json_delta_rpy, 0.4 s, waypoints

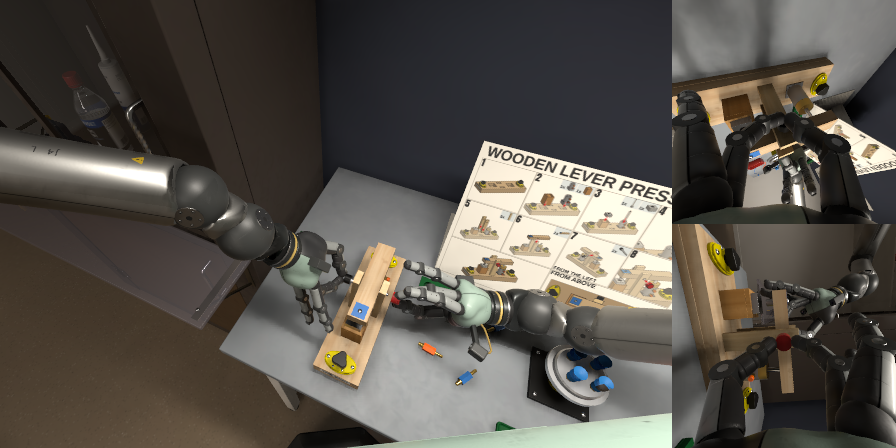R 373 -151 119, 18 98 2, -1 -2 100, 15, tips 0 -17 144, 23 78 145, 0 15 147, -23 82 144. L 428 -40 124, 12 -55 -83, 79 -45 42, 0, tips 0 9 144, 23 -94 137, 0 -6 146, -23 -91 138. Base. Camera 129 -8 666, 61 -5 -79, -9 -100 0

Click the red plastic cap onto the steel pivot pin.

{"right": {"position": {"x": 3.2, "y": 5.5, "z": 0.2}, "grip": 0.00, "thumb": {"thumb_x": 0.0, "thumb_y": 6.4, "thumb_z": -2.0}, "middle": {"middle_x": 0.0, "middle_y": -10.7, "middle_z": -3.7}, "ring": {"ring_x": 0.0, "ring_y": -0.3, "ring_z": 0.1}}, "left": {"position": {"x": -0.3, "y": -0.3, "z": 0.0}, "thumb": {"thumb_x": 0.0, "thumb_y": -2.4, "thumb_z": -1.1}, "index": {"index_x": 0.0, "index_y": -1.2, "index_z": -1.2}, "middle": {"middle_x": 0.0, "middle_y": 3.3, "middle_z": -2.0}, "ring": {"ring_x": 0.0, "ring_y": 0.5, "ring_z": -0.1}}, "base": {"forward": 0.0, "left": 0.1, "turn_left": 0.0}}
